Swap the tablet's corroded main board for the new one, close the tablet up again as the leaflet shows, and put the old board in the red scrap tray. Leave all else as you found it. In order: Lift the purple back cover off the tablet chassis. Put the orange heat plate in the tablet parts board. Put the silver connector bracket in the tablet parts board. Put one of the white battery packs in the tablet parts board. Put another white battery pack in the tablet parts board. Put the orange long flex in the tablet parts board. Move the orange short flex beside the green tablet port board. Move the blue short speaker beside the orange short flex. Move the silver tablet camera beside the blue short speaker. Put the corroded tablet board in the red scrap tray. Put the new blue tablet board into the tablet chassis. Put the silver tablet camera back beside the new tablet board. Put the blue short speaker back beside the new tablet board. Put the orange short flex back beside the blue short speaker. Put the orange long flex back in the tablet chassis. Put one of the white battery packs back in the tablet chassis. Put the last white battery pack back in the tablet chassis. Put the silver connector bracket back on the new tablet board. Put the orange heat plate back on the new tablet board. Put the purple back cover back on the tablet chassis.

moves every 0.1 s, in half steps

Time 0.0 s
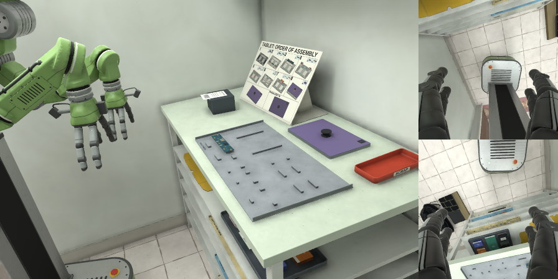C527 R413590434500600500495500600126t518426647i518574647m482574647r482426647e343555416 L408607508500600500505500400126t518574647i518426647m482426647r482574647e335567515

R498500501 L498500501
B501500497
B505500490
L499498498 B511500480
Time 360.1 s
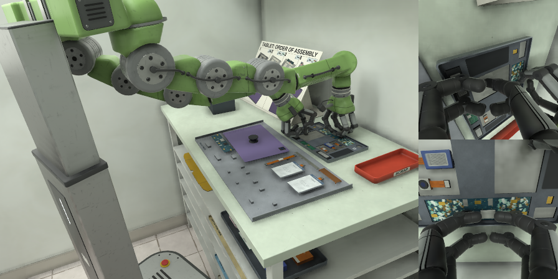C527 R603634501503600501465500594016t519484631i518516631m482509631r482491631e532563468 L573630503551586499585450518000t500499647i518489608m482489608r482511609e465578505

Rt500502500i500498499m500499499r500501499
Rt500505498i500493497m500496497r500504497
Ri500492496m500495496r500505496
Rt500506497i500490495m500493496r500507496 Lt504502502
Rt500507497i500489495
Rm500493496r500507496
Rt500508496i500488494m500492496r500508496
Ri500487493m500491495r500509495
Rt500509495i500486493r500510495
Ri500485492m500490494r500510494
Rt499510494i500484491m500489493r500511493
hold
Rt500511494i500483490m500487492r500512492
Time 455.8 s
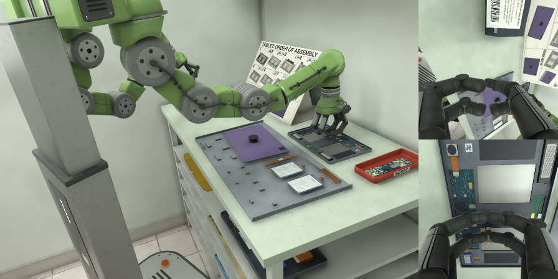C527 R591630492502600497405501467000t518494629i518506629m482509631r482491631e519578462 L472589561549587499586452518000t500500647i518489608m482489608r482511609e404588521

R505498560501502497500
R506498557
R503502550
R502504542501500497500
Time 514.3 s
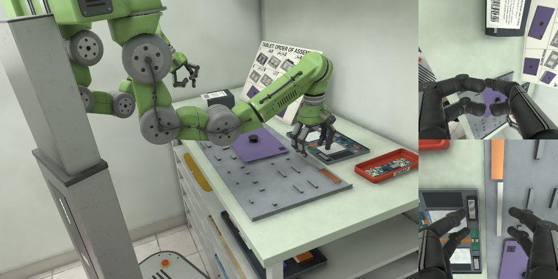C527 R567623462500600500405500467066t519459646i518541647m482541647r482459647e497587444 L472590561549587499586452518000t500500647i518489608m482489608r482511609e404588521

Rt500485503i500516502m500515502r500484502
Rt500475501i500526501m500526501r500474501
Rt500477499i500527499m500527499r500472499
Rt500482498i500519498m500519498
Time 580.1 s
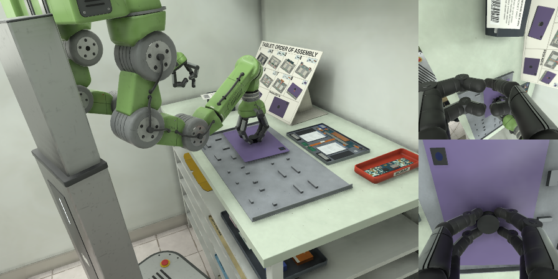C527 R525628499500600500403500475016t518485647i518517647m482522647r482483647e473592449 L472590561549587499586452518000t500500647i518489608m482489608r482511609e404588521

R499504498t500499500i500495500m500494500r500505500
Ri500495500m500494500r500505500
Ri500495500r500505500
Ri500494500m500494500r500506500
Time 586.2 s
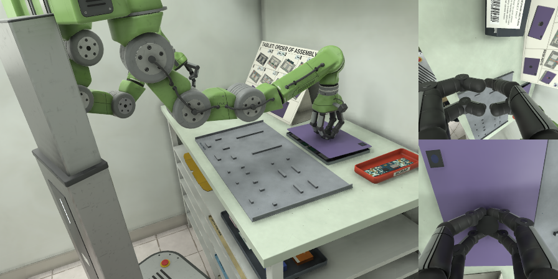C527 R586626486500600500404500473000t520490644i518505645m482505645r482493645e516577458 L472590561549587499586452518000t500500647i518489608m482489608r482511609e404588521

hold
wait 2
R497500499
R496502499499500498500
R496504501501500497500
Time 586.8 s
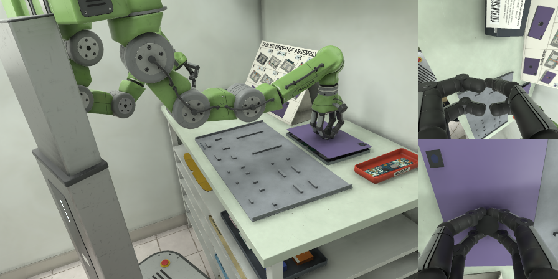C527 R585626486500600500404500473000t520490644i518505645m482505645r482493645e515577458 L472590561549587499586452518000t500500647i518489608m482489608r482511609e404588521

R496504501501500497500
R498504501501500497500
R496504501
R496504501501500497500
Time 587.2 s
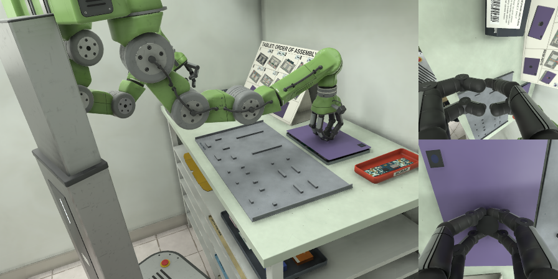C527 R585627487502600501404502473000t520490644i518505645m482505645r482493645e514579458 L472590561549587499586452518000t500500647i518489608m482489608r482511609e404588521

R496504499
R496502499
R497500499499500498500
hold
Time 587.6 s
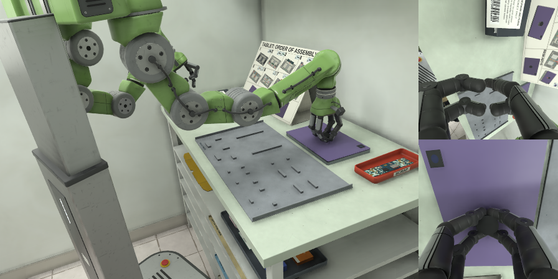C527 R585628487503600501404503473000t520490644i518505645m482505645r482493645e513580457 L472590561549587499586452518000t500500647i518489608m482489608r482511609e404588521

hold
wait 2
R497498499500502500500
hold
hold
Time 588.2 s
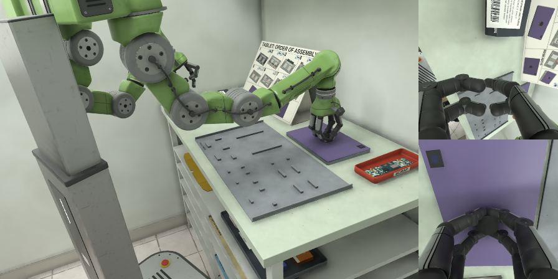C527 R585628487503600501403503474000t520490644i518505645m482505645r482493645e513580457 L472590561549587499586452518000t500500647i518489608m482489608r482511609e404588521

R496496499502500499500
hold
hold
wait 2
R499500498
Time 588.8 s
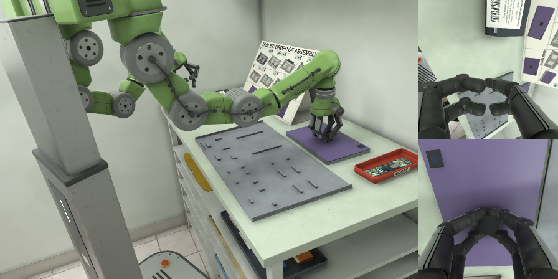C527 R585628487503600501403504474000t520490644i518505645m482505645r482493645e513580457 L472590561549587499586452518000t500500647i518489608m482489608r482511609e404588521

hold
R497500499
R497500499
R496500499
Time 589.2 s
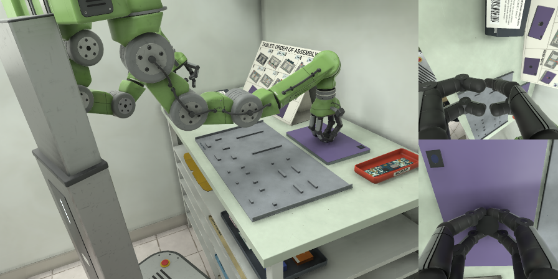C527 R585629487503600501403504474000t520490644i518505645m482505645r482493645e513581457 L472590561549587499586452518000t500500647i518489608m482489608r482511609e404588521

R497500499
R497500499
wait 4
R498502501
hold
R498504501
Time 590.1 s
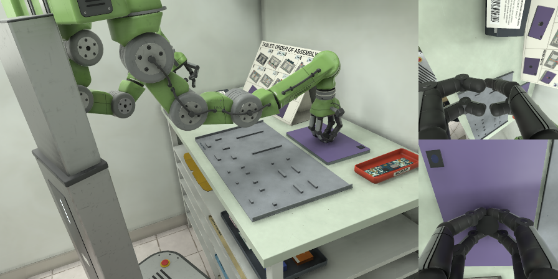C527 R585629487503600501403504474000t520490644i518505645m482505645r482493645e513581457 L472589561549587499586452518000t500500647i518489608m482489608r482511609e404588521

hold
R497506499
R497508499
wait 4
R497506499
R497502499
R497500499
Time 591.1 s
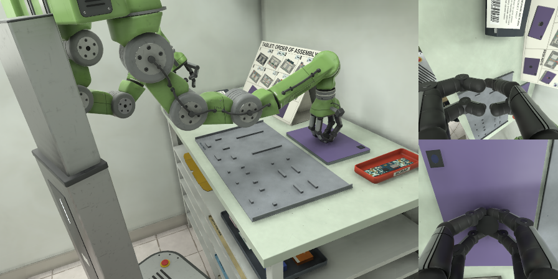C527 R585629487503600501403504474000t520490644i518505645m482505645r482493645e513581457 L472590561549587499586452518000t500500647i518489608m482489608r482511609e404588521

R497496499
R499496503
R500496506500500500500
R502496510
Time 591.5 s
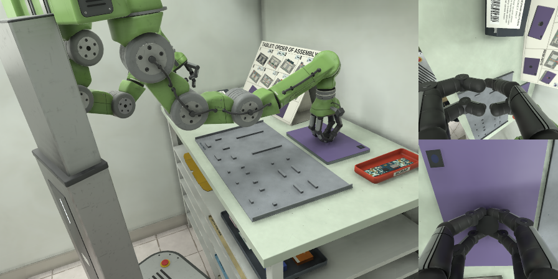C527 R585629487503600501403503474000t520491644i518505645m482505645r482493645e513580457 L472589561549587499586452518000t500500647i518489608m482489608r482511609e404588521

R505496513
R505496515500498500500
R505496515
R506496517500498500500
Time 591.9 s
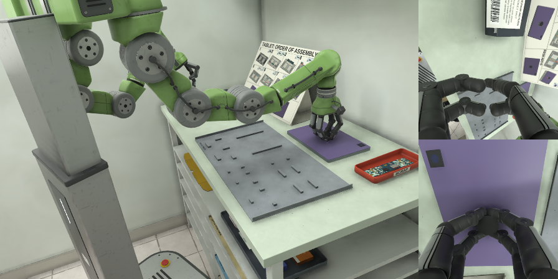C527 R587629490503600501404503473000t520491644i518505645m482505645r482493645e515579459 L473590561549587499586452518000t500500647i518489608m482489608r482511609e404588521

R504496518
R504498516500498500500
R503498514
R504498511
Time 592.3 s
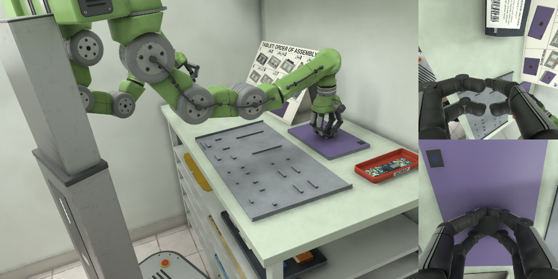C527 R588629494503600501404503472000t520491644i518505645m482505645r482493645e517577461 L472589561549587499586452518000t500500647i518489608m482489608r482511609e404588521

R503498509
R500498506500498500500
R499498504
hold
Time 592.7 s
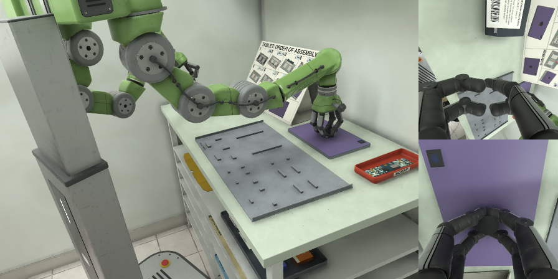C527 R589629495503600501404503472000t520491644i518505645m482505645r482493645e518576462 L472589561549587499586452518000t500500647i518489608m482489608r482511609e404588521

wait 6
R496496501
hold
R498494501
R497492499
hold
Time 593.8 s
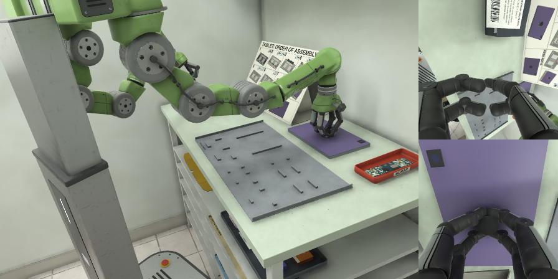C527 R589629495503600501404503471000t520491644i518505645m482505645r482493645e518576462 L473590561549587499586452518000t500500647i518489608m482489608r482511609e404588521

hold
hold
hold
R498494501
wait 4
R497496499
R497498499
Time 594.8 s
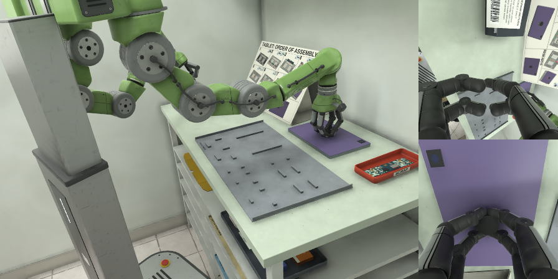C527 R589629495503600501404503471000t520491644i518505645m482505645r482493645e518576462 L473590561549587499586452518000t500500647i518489608m482489608r482511609e404588521

R497498499
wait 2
Rt499514492i500474484m500475484r500528483
Rt499497499i500496496m500497496r500506495
Rt499478503i500524502m500524502r500478502
Rt499471503i500534502m500534502r500468502
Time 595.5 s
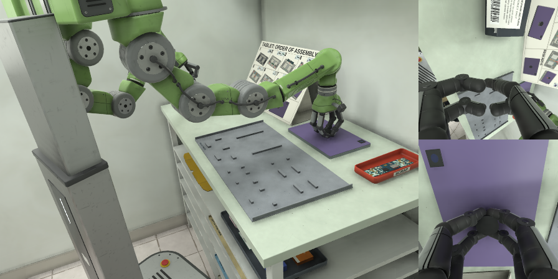C527 R589629495503600501404503471002t520488643i518507643m482507643r482492644e518576462 L473590561549587499586452518000t500500647i518489608m482489608r482511609e404588521

Rt499468503i500539502m500538502r500464502
Rt499483501i500532500m500531500r500478500
Rt499496500i500523499m500522499r500493500
Rt499502500i500515499
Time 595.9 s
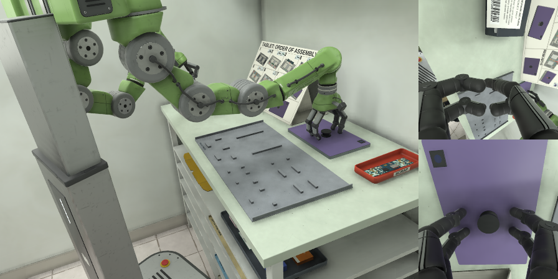C527 R589628495503600501404503471071t519458647i518545645m482546646r482459646e518575462 L472589561549587499586452518000t500500647i518489608m482489608r482511609e404588521

Rt500503500r500502500
R495502498i500503500m500501500
R495500498i500499501m500497501
R495498498i500495501m500495501
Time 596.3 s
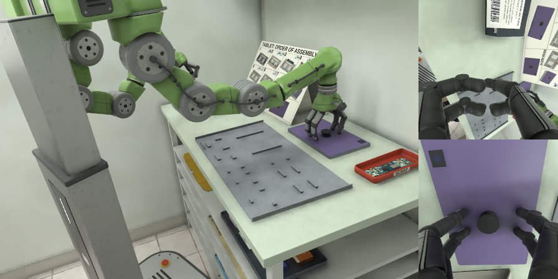C527 R589628495503600501404503471074t519461647i518552645m482551645r482461646e518575462 L472590561549587499586452518000t500500647i518489608m482489608r482511609e404588521

Ri500493501m500493501
R497498499i500491501m500492501
R498498501i500491501m500492501
R498498501i500492501m500492501
